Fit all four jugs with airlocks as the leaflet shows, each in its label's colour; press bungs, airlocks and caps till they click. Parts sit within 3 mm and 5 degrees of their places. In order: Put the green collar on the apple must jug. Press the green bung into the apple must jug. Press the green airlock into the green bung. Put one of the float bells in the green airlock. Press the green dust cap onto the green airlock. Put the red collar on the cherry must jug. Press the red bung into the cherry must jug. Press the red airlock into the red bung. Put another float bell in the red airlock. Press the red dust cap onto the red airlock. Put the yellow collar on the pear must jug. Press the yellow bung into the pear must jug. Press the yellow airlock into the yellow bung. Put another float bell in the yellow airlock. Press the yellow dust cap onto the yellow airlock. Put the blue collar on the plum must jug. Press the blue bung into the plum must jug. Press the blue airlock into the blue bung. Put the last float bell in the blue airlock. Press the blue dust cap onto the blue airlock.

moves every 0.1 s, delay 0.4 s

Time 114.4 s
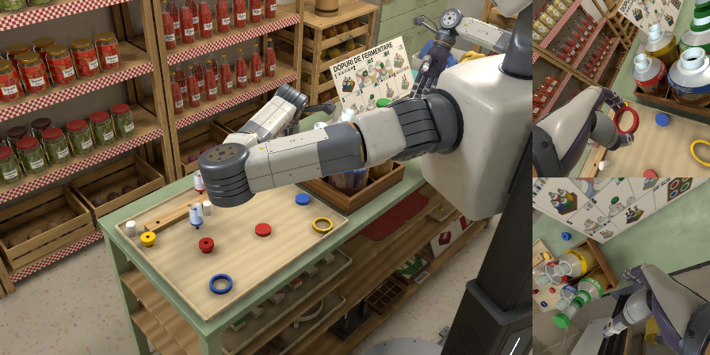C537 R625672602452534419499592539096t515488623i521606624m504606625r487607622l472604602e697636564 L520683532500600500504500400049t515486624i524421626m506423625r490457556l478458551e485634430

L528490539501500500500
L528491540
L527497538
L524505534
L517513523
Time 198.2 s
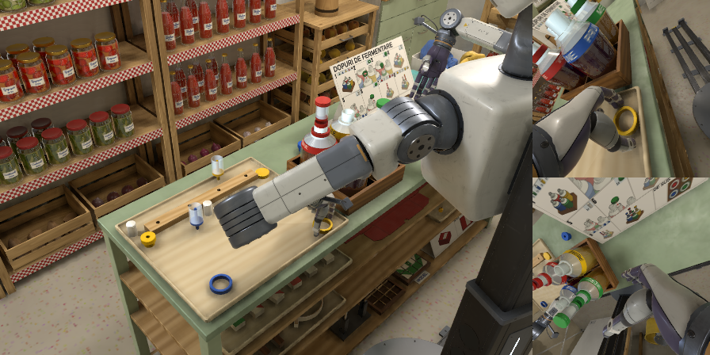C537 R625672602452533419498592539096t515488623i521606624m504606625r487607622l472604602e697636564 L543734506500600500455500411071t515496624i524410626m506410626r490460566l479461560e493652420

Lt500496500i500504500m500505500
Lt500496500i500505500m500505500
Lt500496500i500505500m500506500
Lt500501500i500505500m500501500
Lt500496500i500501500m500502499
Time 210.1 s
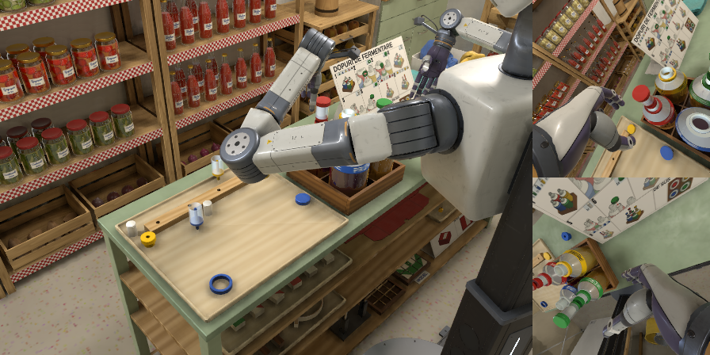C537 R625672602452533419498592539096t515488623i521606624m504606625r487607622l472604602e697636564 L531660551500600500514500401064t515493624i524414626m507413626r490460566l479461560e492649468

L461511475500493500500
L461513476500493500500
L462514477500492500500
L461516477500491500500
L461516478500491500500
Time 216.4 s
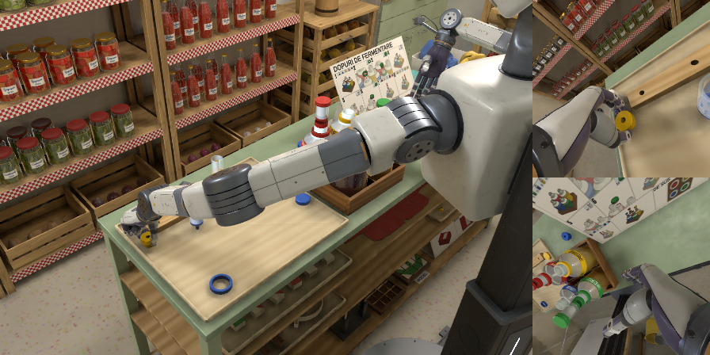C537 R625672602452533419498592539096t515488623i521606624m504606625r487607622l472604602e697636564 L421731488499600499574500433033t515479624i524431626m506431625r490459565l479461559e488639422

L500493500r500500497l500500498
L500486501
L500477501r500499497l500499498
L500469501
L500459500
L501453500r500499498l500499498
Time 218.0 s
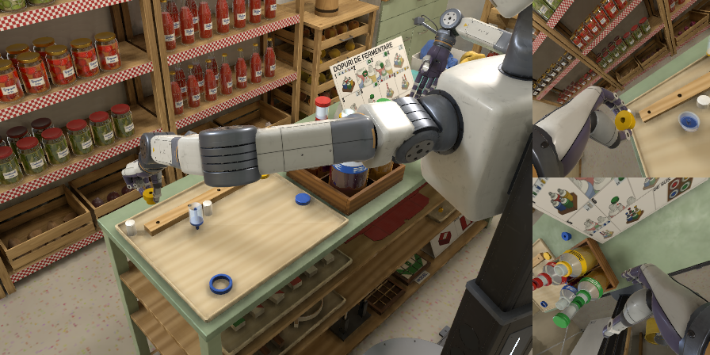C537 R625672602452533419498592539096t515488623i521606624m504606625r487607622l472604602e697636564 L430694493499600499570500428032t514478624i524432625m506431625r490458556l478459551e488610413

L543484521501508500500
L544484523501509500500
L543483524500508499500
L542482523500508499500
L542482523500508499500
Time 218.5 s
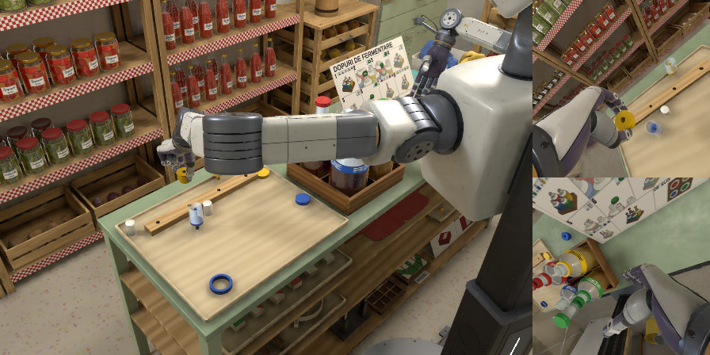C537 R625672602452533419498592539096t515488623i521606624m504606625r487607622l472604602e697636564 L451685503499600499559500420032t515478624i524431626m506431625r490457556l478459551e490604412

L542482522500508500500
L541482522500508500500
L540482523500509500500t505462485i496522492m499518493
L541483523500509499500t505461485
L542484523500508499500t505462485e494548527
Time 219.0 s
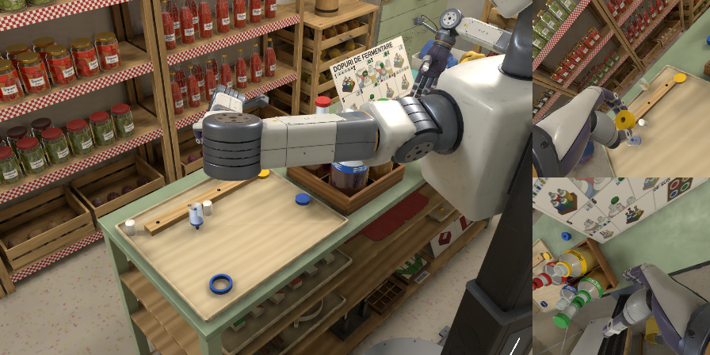C537 R625672602452533419498592539096t515488623i521606624m504606625r487607622l472604602e697636564 L473676514499600500547500412032t515478624i525432626m507431625r490457556l478459551e489607412

L542484522500508500500t504464487i498521493m499516494
L543485523500508500500t504461485i498523492m499518493
L542487523500508500500t504460484i497523492
L542488524500508499500
L542488524500508500500t504466488i496520493m500515494r500500499l500499500
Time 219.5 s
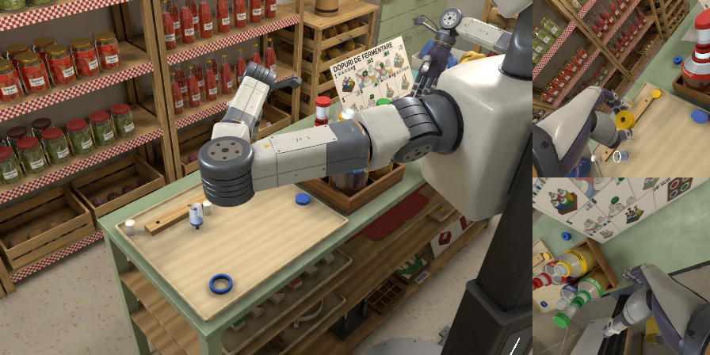C537 R625672602452534419499592539096t515488623i521606624m504606625r487607622l472604602e697636564 L494667525500600500534500406032t516478624i523431626m506431625r490457556l478459551e486626421

L543489524500509500500t504470491i497518495m500513496
L544489525500509500500
L544490525500508500500m500513495
L543490526500508500500
L541492526500507499500
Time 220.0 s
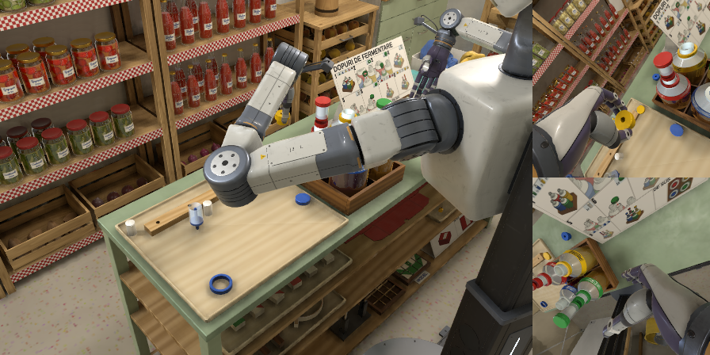C537 R625672602452534419499592539096t515488623i521606624m504606625r487607622l472604602e697636564 L515661536500600500521500402032t515478624i524431626m506431625r490457556l478458551e486644443

L538494529500506499500t502468489i498518494
L538496532
L536497536500502500500t502466489i498519494m499514495
L535499539500501499500
L532501540t503465488
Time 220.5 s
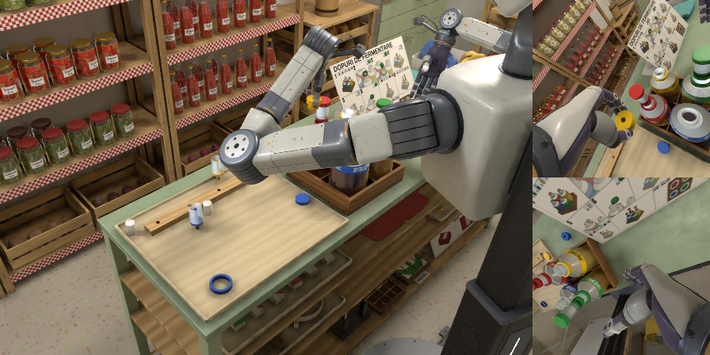C537 R625672602452533419498592539096t515488623i521606624m504606625r487607622l472604602e697636564 L537656548500600500507500400032t516479624i523432626m506432625r490457555l478458551e493650469

L531503541t505461485i497521492m500517493
L527504541t505458483i496523492m500519492
L523506541
L517513537e520498521
L512521532
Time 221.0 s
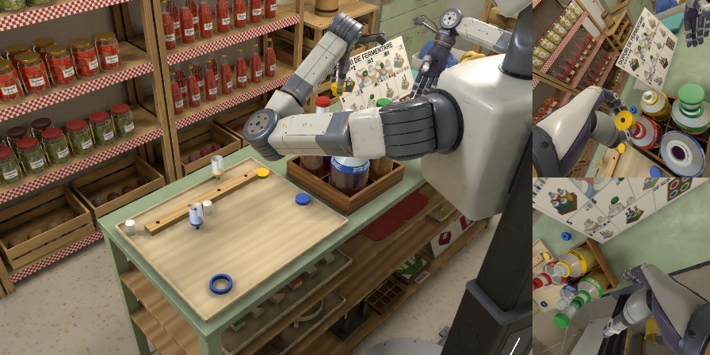C537 R625672602452534419498592539096t515488623i521606624m504606625r487607622l472604602e697636564 L556655566501600499503499400032t515478624i524432626m506431625r490457555l478458551e506650492

L506533522
L503541512
L501543504
L499537501
L499528500
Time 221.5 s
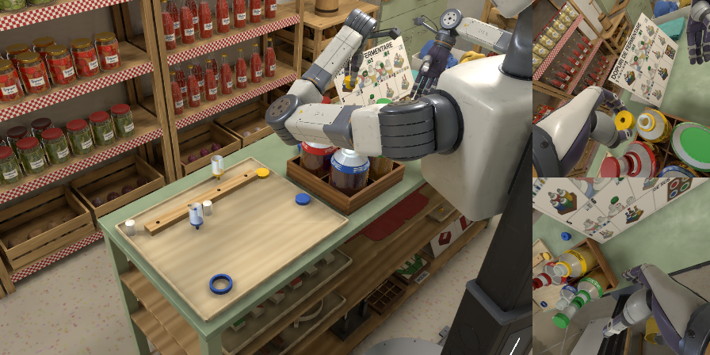C537 R625672602452533419498592539096t515488623i521606624m504606625r487607622l472604602e697636564 L567660585501600499503499400032t515478624i523432626m506431625r490457555l478458551e518649505

L499520500
L500512500
hold
hold
hold
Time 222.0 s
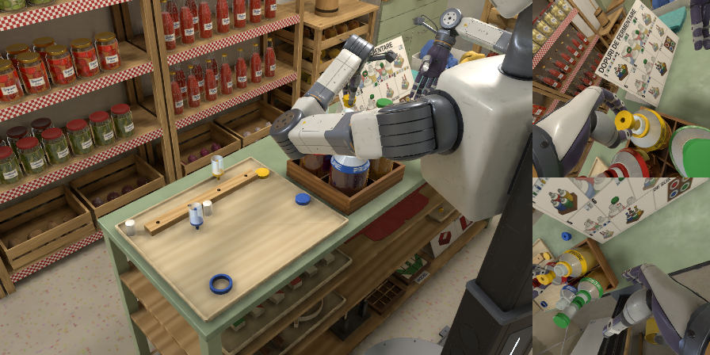C537 R625672602452534419498592539096t515488623i521606624m504606625r487607622l472604602e697636564 L568678589501600500503500400032t515478624i523432626m506431625r490457555l478458551e520657502

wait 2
L501500500
L502501500
hold
L501502501
L500502501
L500503500
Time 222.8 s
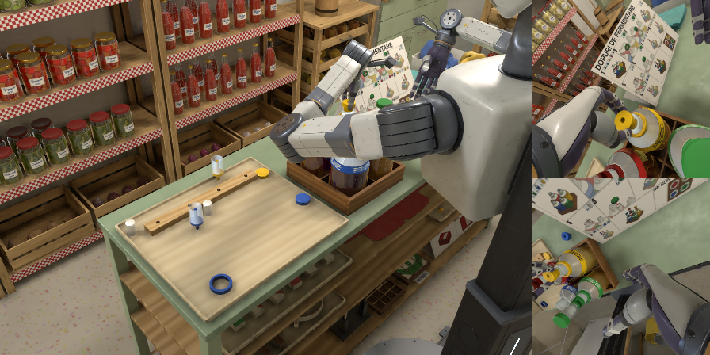C537 R625672602452533419498592539096t515488623i521606624m504606625r487607622l472604602e697636564 L568681589501600500503500400032t515478624i523432626m506431625r490457555l478458551e520659501

L499503499
L499503499
L500502500
L501502500
L501503501
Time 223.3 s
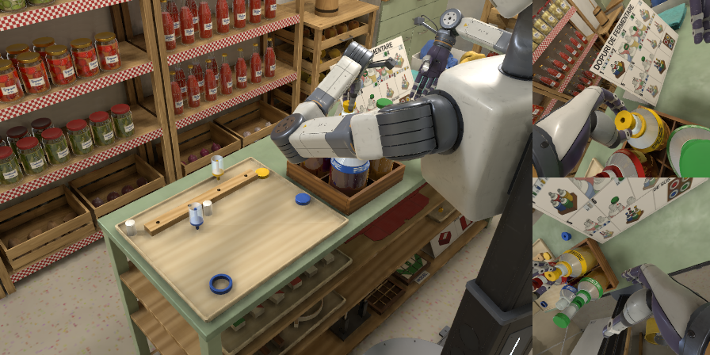C537 R625672602452533419498592539096t515488623i521606624m504606625r487607622l472604602e697636564 L569682589501600500503500400032t515478624i523432626m506431625r490457555l478458551e521659501

L500503500
L500502500
hold
hold
hold
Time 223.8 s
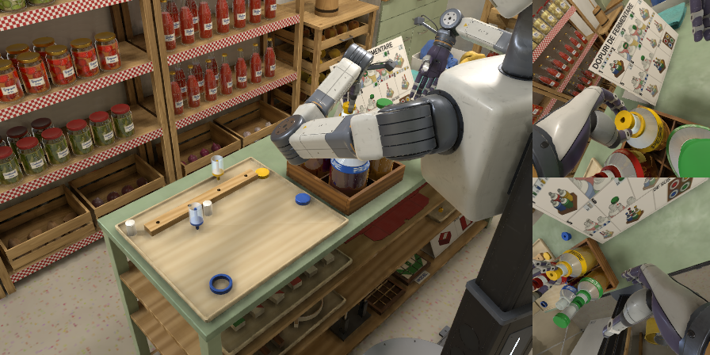C537 R625672602452533419498592539096t515488623i521606624m504606625r487607622l472604602e697636564 L569684589501600500503500400032t515478624i523432626m506431625r490457555l478458551e521660500

L500502500
L500503500
hold
L500504500
hold
L500505500
L500505500
L500506500
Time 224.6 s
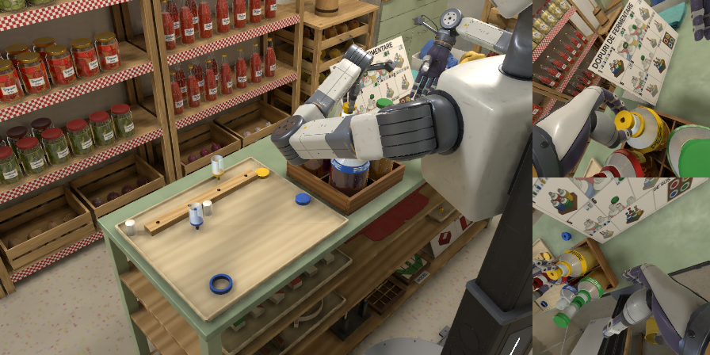C537 R625672602452534419498592539096t515488623i521606624m504606625r487607622l472604602e697636564 L569684589501600500503500400032t515478624i523432626m506431625r490457555l478458551e521660500

L500505500
L500505500
L500505500
L500506500
L500507500
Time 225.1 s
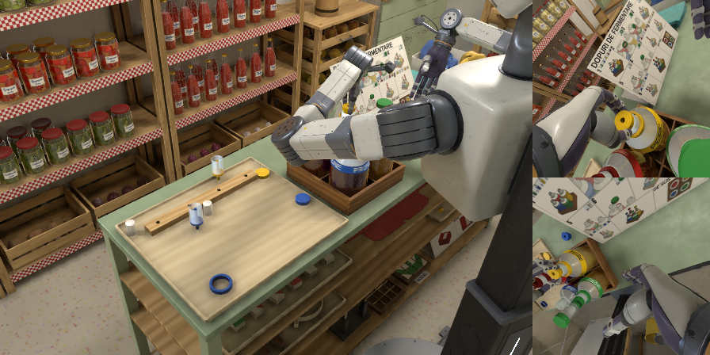C537 R625672602452533419498592539096t515488623i521606624m504606625r487607622l472604602e697636564 L569685589501600500503500400032t515478624i523432626m506431625r490457555l478458551e521661500

hold
L500508500
L500509500
L500509500
L500510500
L500511500e498501498
L500511500
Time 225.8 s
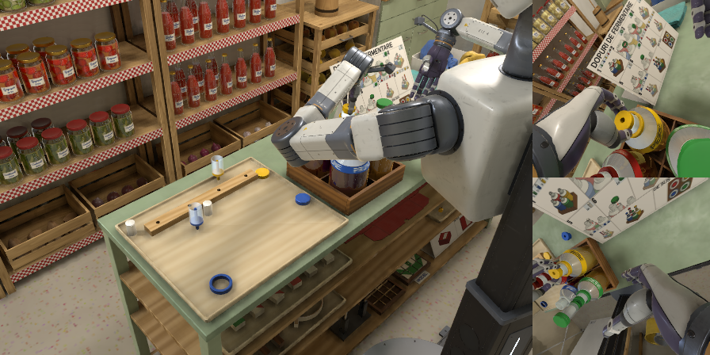C537 R625672602452534419498592539096t515488623i521606624m504606625r487607622l472604602e697636564 L569686589501600501503501400032t515478624i523432626m506432625r490457555l478458551e521661500

L499511500
L500511500
L500510500
L500510500
L500511500
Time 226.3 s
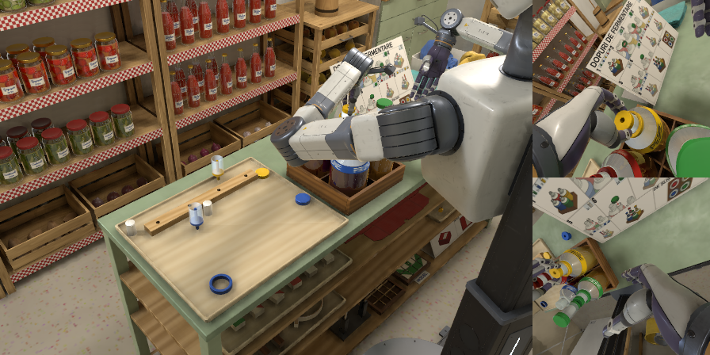C537 R625672602452534419498592539096t515488623i521606624m504606625r487607622l472604602e697636564 L569687589501600501503501400031t514478624i523432626m506432624r490457555l478458551e521661500

hold
hold
hold
L500511500
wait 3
L500509500
L500508500
L500507500
L500505500
L500504500
L500503500
L500502500
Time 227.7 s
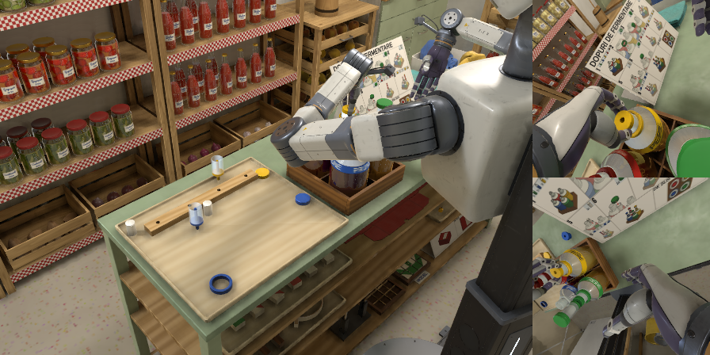C537 R625672602452534419498592539096t515488623i521606624m504606625r487607622l472604602e697636564 L569687589501600501503501400031t514478624i523432626m506432624r490457555l478458551e521661500

L500501500
L500500500
hold
L500499500
hold
hold
L500498500
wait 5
Lt503478494i499512497m499510497
Lt500499500i500501500m500501500
Lt500502500i500498500m500498500
Lt500504500i499496500m501496500
Lt500508499i499490499m500490499r500501502l500501501
Lt500516499i500480499m500481500r500502506l501503503
Lt500512499i501485499m500487500r500501504l501502506
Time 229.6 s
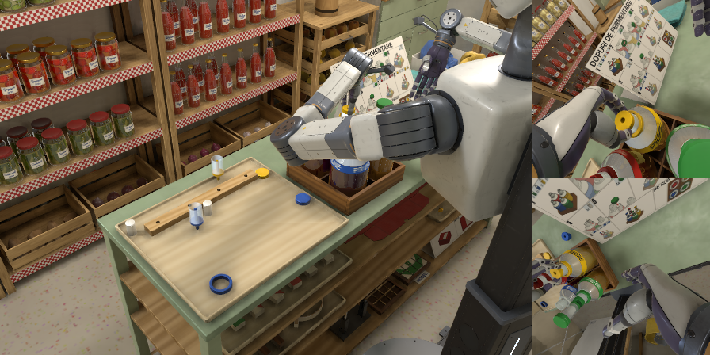C537 R625672602452533419498592539096t515488623i521606624m504606625r487607622l472604602e697636564 L568687589501600500503500400033t515479624i523431626m506431625r490457555l478458551e520661500

Lt500506500i501492500r500503504l501501504
Li501500500r500501505l500500502
Lt501498500l500500502
Lt501499500
Lr500500502
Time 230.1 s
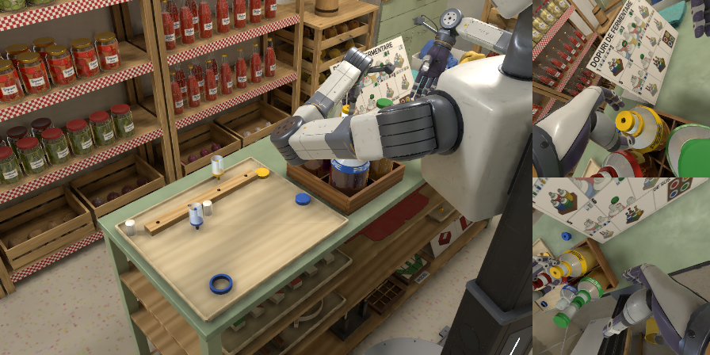C537 R625672602452533419498592539096t515488623i521606624m504606625r487607622l472604602e697636564 L568686589501600500503500400065t514494624i523414625m506414625r490459560l478460554e520660500

Ll500500502
hold
hold
L501495499
L501487499l501501501
L500477500
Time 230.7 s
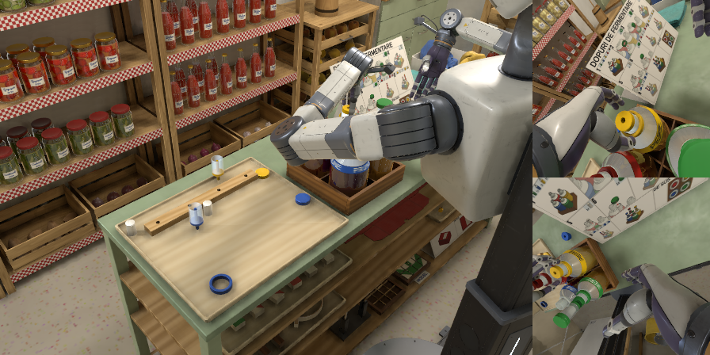C537 R625672602452533419498592539096t515488623i521606624m504606625r487607622l472604602e697636564 L568686589501600500503500400065t515493624i524413625m506414625r490460566l478460558e520660500

L499470501
L500461500
L499454500
L493457498
L485463496
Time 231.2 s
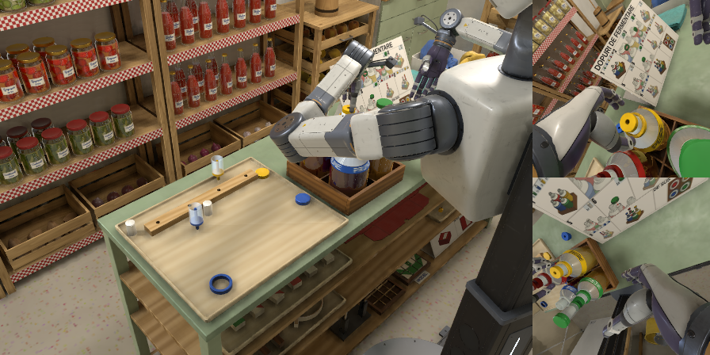C537 R625672602452533419498592539096t515488623i521606624m504606625r487607622l472604602e697636564 L569680589501600500503500400065t515493624i524413625m506414625r490460566l479461560e520659501

L472476493
L461485492e478490485
L454493490
L453495489500499501500
L454500488
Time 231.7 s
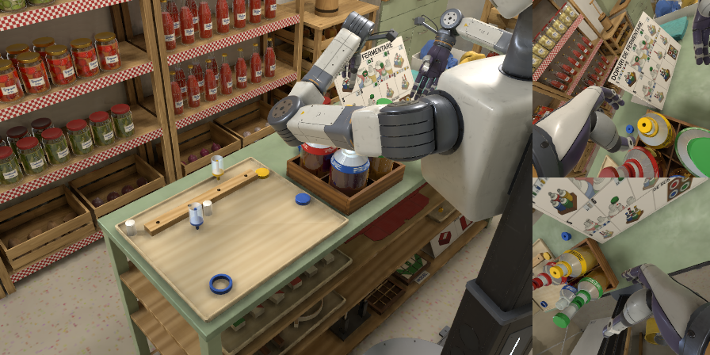C537 R625672602452533419498592539096t515488623i521606624m504606625r487607622l472604602e697636564 L565660588501600500503500400065t515493624i524413625m506414625r490460566l479461560e519650505

L453503488500498501500
L453509487500497500500
L454514486500497500500
L454516486500496500500
L455517486500496500500
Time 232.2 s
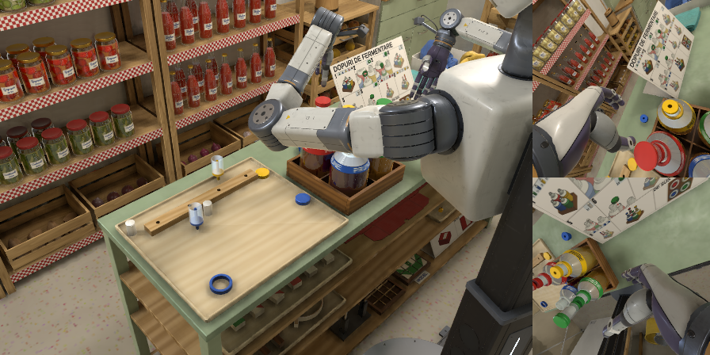C537 R625672602452533419498592539096t515488623i521606624m504606625r487607622l472604602e697636564 L542657583500600500504500400065t515493624i524413625m506414625r490460566l479461560e507647496

L455516487500496500500
L455516486500496500500
L454515486500496500500e488498473
L455516485500496500500
L455517486500496501500
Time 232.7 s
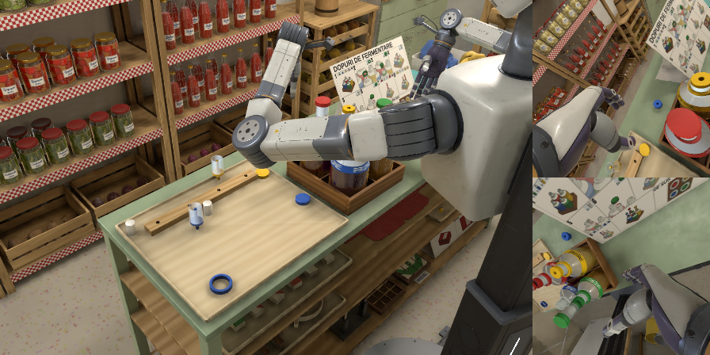C537 R625672602452533419498592539096t515488623i521606624m504606625r487607622l472604602e697636564 L519664577500600500510500401065t515493624i524413625m506414625r490460566l479461560e498649482

L457520487500496500500
L457524489500495500500
L459527490500495500500
L460528490500496501500
L461527490500496501500
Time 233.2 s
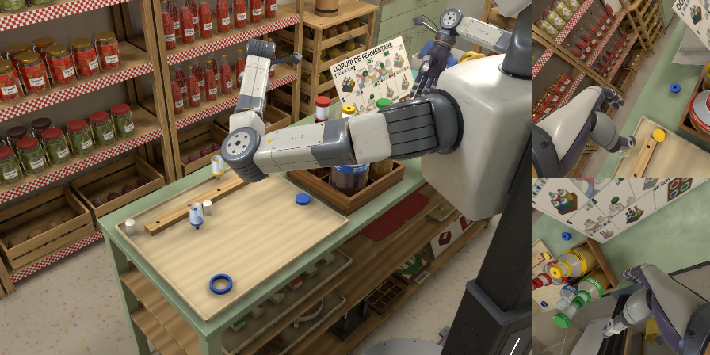C537 R625672602452534419498592539096t515488623i521606624m504606625r487607622l472604602e697636564 L496672570500600500517500401065t515493624i524413625m506414625r490460566l479461560e493649469

L462529490500496500500
L465531491501496500500
L470535491
L477537492500498501500
L486536494
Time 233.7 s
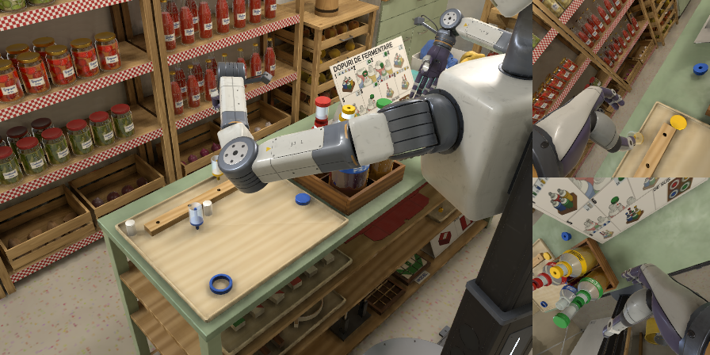C537 R625672602452533419498592539096t515488623i521606624m504606625r487607622l472604602e697636564 L475686565500600500524500403065t515493624i524413625m506414625r490460566l479461560e492651462

L493534496500499500500
L498527498
L500519500
L501510500
hold
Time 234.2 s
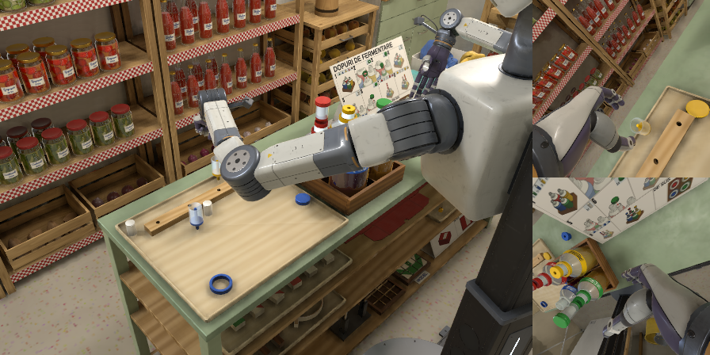C537 R625672602452534419499592539096t515488623i521606624m504606625r487607622l472604602e697636564 L463704562500600500528500404065t515493624i524413625m506414625r490460566l479461560e493655460

hold
hold
hold
L500503501
L500507501
L501512501
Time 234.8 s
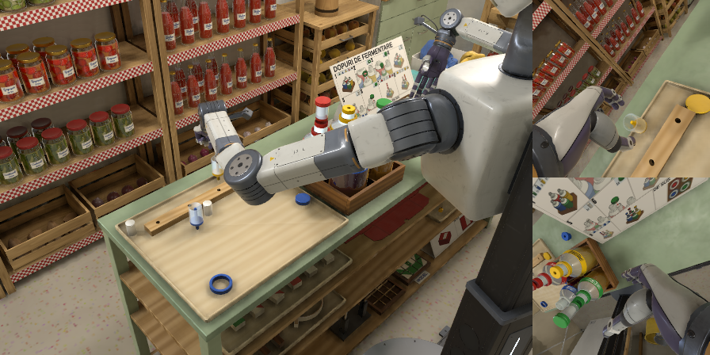C537 R625672602452533419498592539096t515488623i521606624m504606625r487607622l472604602e697636564 L463710561500600500528500404065t515493624i524413625m506414625r490460566l479461560e495658460

L500514501
L500516500
L500516499
L500514499
L500512500
L500510500
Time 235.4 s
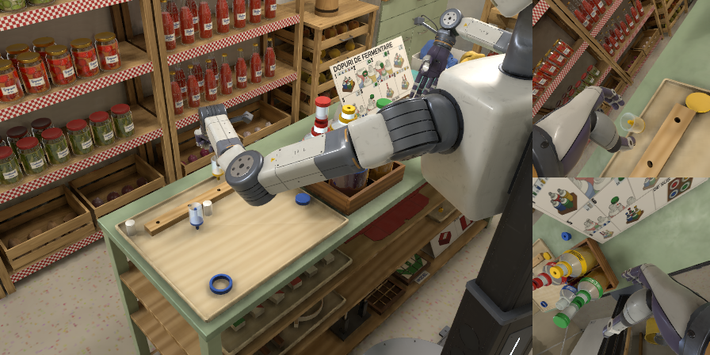C537 R625672602452533419498592539096t515488623i521606624m504606625r487607622l472604602e697636564 L463714562500600500528500404065t515493624i524413625m506414625r490460566l479461560e496660461

L501508500
hold
hold
hold
Lt500493500i500505500m500505500
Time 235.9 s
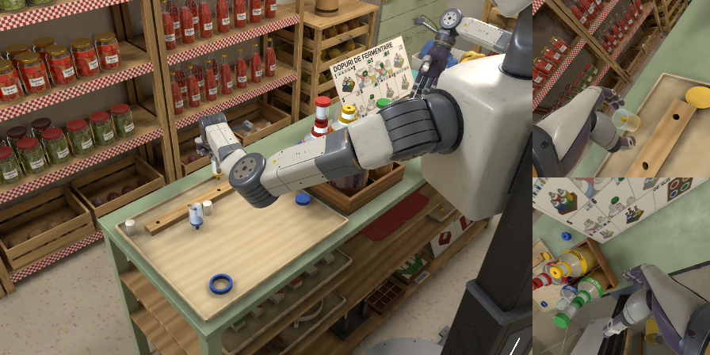C537 R625672602452533419498592539096t515488623i521606624m504606625r487607622l472604602e697636564 L463721562500600500528500404065t515493624i524413625m506414625r490460566l479461560e497662462

hold
Li500505500m500505500
Lt500495500i500505500m500505500
Li500505500m500505500
Lt500496500i500505500m500505500
Lt500497500i500505500m500505500
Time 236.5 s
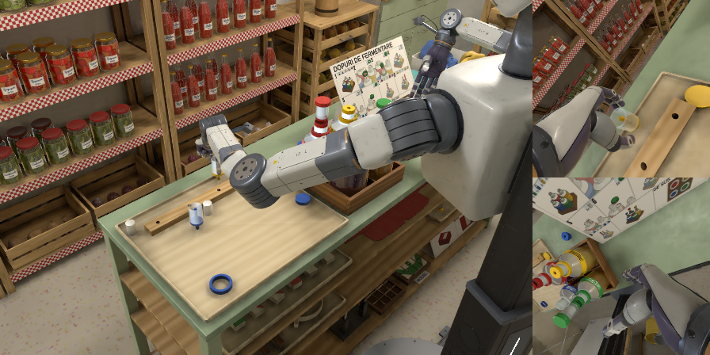C537 R625672602452533419498592539096t515488623i521606624m504606625r487607622l472604602e697636564 L463722561500600500528500404057t515489624i524417625m506417625r490460566l479461560e498662462

Lt500496500i500505500m500505500
Li500505500m500505500
Lt499497500i500505500m500505500
Lt499497500i500505500m500505500
Lt500497500i500505500m500505500
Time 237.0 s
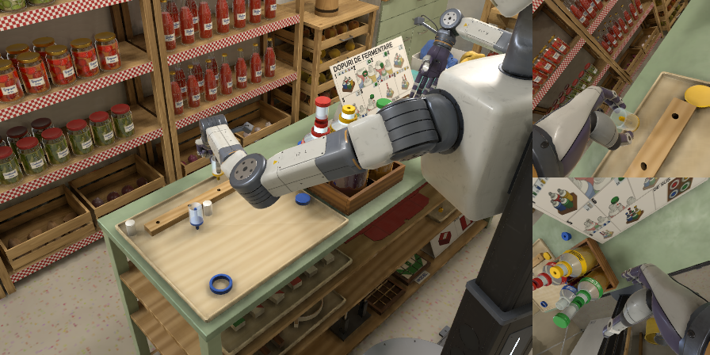C537 R625672602452533419498592539096t515488623i521606624m504606625r487607622l472604602e697636564 L463722561500600500528500404044t516483624i524424625m506424625r490460566l479461560e498662462

Lt500501500i500502500m500505500
Lt501500500m500501500
Lt500495499i499502499m500501499l500500499
Lt501490499i499503499m500501499r500500497l500500497
Lt500494500i500502500m500500499
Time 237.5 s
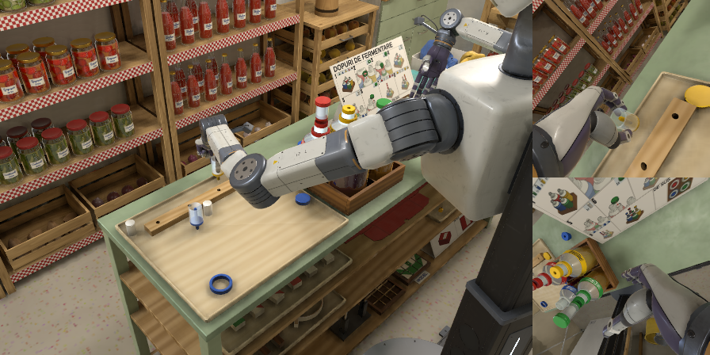C537 R625672602452533419498592539096t515488623i521606624m504606625r487607622l472604602e697636564 L463722561500600500528500404034t515480624i524431625m506431625r490460566l479461560e498662462

Li500503500m500501500r500500497
Lt500489498i499507499m500505499r500500497l501499498
Lt501479495i498512497m500510497l501499498
Lt502472492i498515496m499513495r500500497l501499498
Lr500500497l500500498
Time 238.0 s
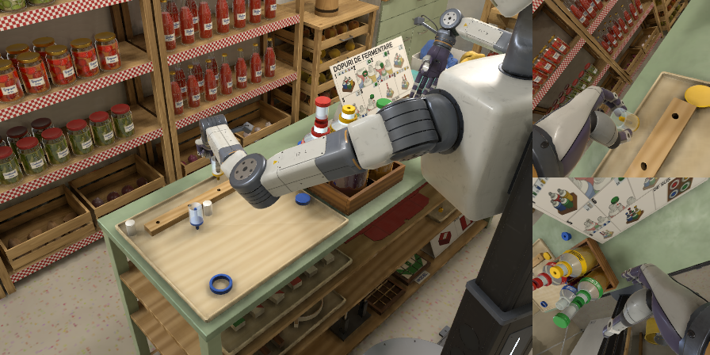C537 R625672602452533419498592539096t515488623i521606624m504606625r487607622l472604602e697636564 L463722561500600500528500404033t515479624i524431625m506432625r490460564l479461557e498662462

Lt503472491i498517495m499514495l500500498
Lm500513495r500499498l500500498
Lr500499498l500499498
hold
hold
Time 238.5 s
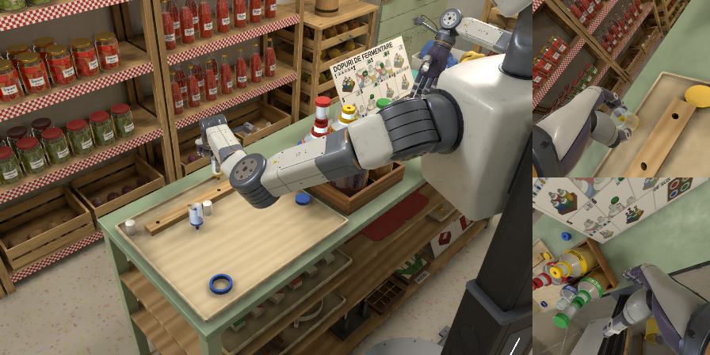C537 R625672602452533419498592539096t515488623i521606624m504606625r487607622l472604602e697636564 L463722561500600500528500404030t514477624i524432626m506434625r490460560l479460554e498662462

L500494500r500499499l500499499e496495498
L500486500
L500476500
L500469499r499499499
L500460499
L501454499
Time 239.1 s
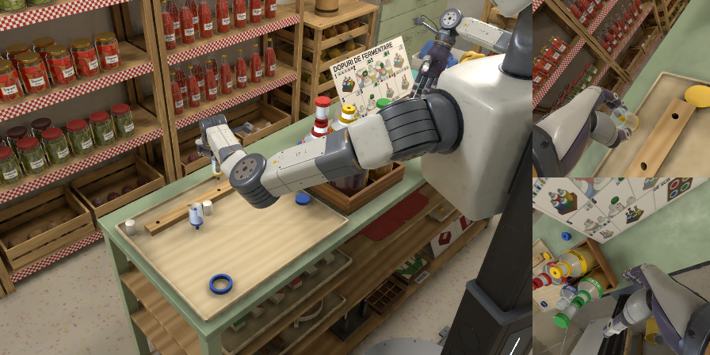C537 R625672602452533419498592539096t515488623i521606624m504606625r487607622l472604602e697636564 L463721561500600500528500404029t514477624i524432626m506434625r490459557l478459552e497662462

L507452502500501500500
L515455505
L525461510500502500500
L531466514500503500500
L534470517500504500500t504469489i497518494m500514494r500499500
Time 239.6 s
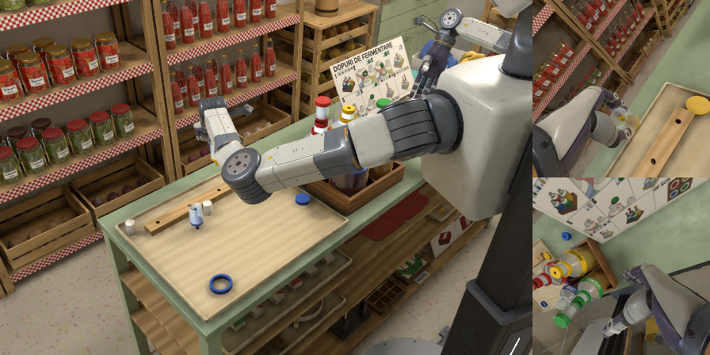C537 R625672602452533419498592539096t515488623i521606624m504606625r487607622l472604602e697636564 L463705561500600500528500404029t514477624i524432626m506434625r490458556l478458551e493656459

L536470517499504500500t504470490m500514495
L536471517499504500500t504472491i498517495m500512495
L537470517500504500500
L537471517500504500500
L537470517500504500500e504490523
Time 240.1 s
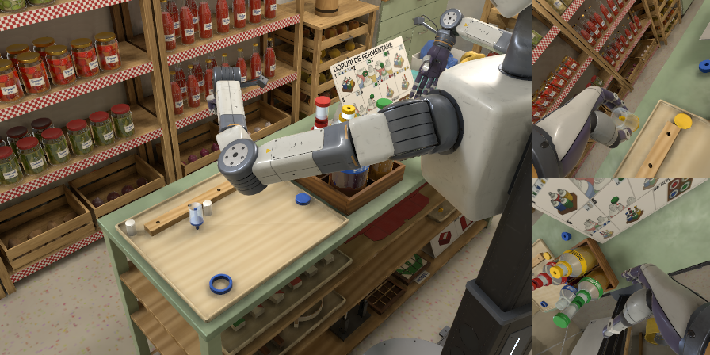C537 R625672602452533419498592539096t515488623i521606624m504606625r487607622l472604602e697636564 L476685566500600501524501403029t514477624i524432626m506434625r490458556l478458551e492652462

L538471517500504499500
L540472518500504499500
L541478518500504500500
L543482520500504500500
L544488519500504499500
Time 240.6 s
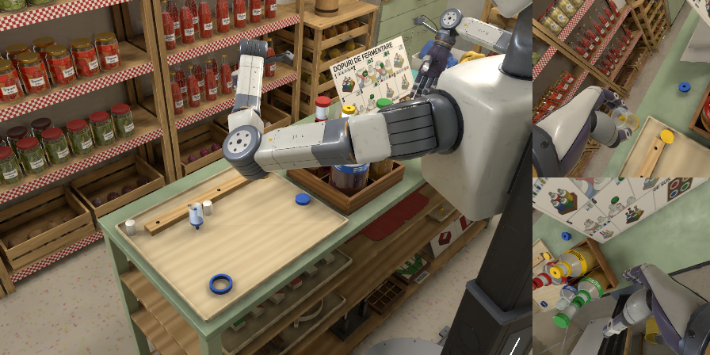C537 R625672602452533419498592539096t515488623i521606624m504606625r487607622l472604602e697636564 L494671574499600500518500402029t515477624i525432626m507434625r490457556l478458551e494649472

L546491519500504499500
L545493518500503499500
L544492518501503499500
L544492517501503499500
L546493517501503500500
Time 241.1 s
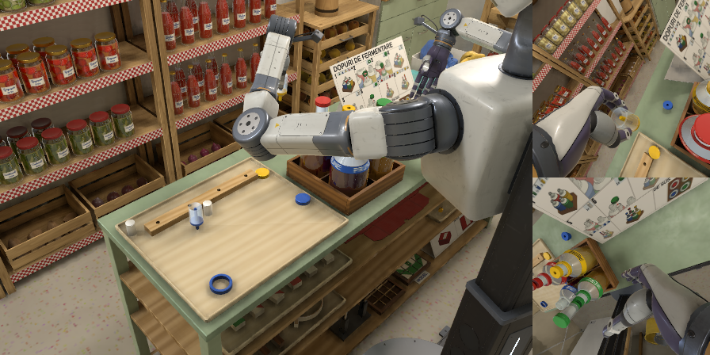C537 R625672602452533419498592539096t515488623i521606624m504606625r487607622l472604602e697636564 L515660583500600501511501401029t515477624i525432626m507434625r490457556l478458551e499646486

L547494514500503500500e519495524
L546497508500502499500
L547500500
L547503493
L542510490
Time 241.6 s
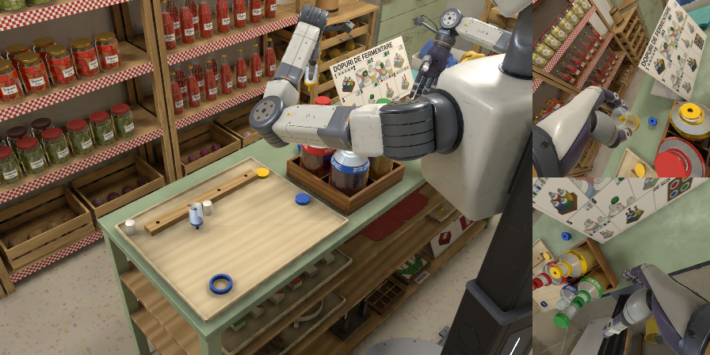C537 R625672602452534419499592539096t515488623i521606624m504606625r487607622l472604602e697636564 L538656591501600501506501400029t515477624i525432626m507434625r490457556l478458551e509645499

L535517491500501500500t504470490i496518494m499513495
L522524494t505467488i496520493m499515494
L511527497t504472491i497517495m499512496
L502524499
L500519499
